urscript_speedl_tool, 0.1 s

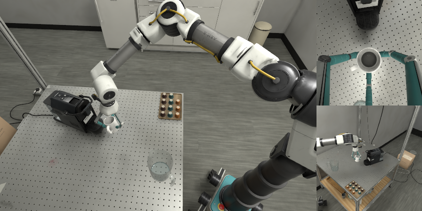R -251 783 510, -15 98 9, 86 8 50, 56, tips 0 -36 199, 31 16 199, -28 15 199. Base. Camera 944, -1 78 63, 100 1 0

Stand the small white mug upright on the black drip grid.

speedl(in_tool([0.101, -0.041, 0.131, 0.30, 0.30, -0.21]), a=5)
rq_move(195)
set_thumb([0.000, 0.000, 0.000])
set_index([0.000, 0.000, 0.000])
set_middle([0.000, 0.000, 0.000])
set_base([0.000, 0.000, 0.00])
